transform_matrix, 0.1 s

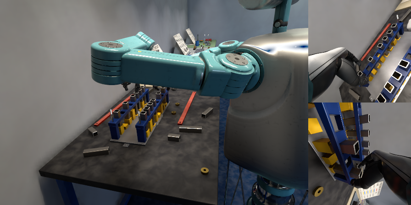R 647 34 119, 40 -56 -72, 80 60 -2, 28, tips 15 17 124, 15 76 125, 6 45 71. L 517 299 223, 0 0 -100, -94 -34 0, 28, tips 15 -17 124, 15 -76 125, 6 -44 74. Base. Camera -235 672 502, 77 -50 -39, -57 -82 -8
right matrix: -0.441 0.801 0.404 0.647 0.570 0.598 -0.564 0.034 -0.694 -0.018 -0.720 0.119; gripper: 0.028; thumb: 0.015 0.017 0.124; index: 0.015 0.076 0.125; middle: 0.006 0.045 0.071
left matrix: 0.344 -0.939 0.001 0.517 -0.939 -0.344 0.002 0.299 -0.001 -0.001 -1.000 0.223; gripper: 0.028; thumb: 0.015 -0.017 0.124; index: 0.015 -0.076 0.125; middle: 0.006 -0.044 0.074
base: 0.000 0.000 0.000

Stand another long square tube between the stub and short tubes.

right matrix: -0.432 0.821 0.372 0.644 0.597 0.570 -0.565 0.027 -0.676 -0.022 -0.737 0.145; thumb: 0.015 0.016 0.124; middle: 0.007 0.044 0.074
left matrix: 0.352 -0.936 0.001 0.516 -0.936 -0.352 0.002 0.298 -0.001 -0.001 -1.000 0.223
